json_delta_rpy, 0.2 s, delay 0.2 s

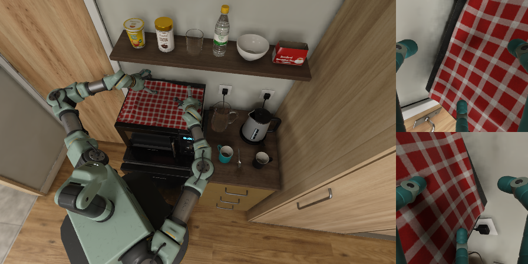R 627 366 288, 50 76 -42, 84 -30 45, 100, tips 0 -58 146, 50 29 146, -50 29 146. L 473 566 324, 63 28 -73, 16 -96 -24, 122, tips 0 70 147, 59 -34 147, -59 -34 147. Camera 174 -247 1173, 34 39 -86, 79 -62 3

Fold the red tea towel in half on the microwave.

{"right": {"position": {"x": -0.1, "y": -0.4, "z": 0.0}, "grip": 0.73}, "left": {"position": {"x": -25.2, "y": -11.1, "z": -1.1}, "rotation": {"roll": -5.2, "pitch": 1.1, "yaw": 1.7}, "grip": 0.82, "thumb": {"thumb_x": 0.0, "thumb_y": 16.2, "thumb_z": -1.8}, "index": {"index_x": 23.1, "index_y": -13.4, "index_z": -0.9}, "middle": {"middle_x": -24.1, "middle_y": -13.4, "middle_z": -1.0}}}
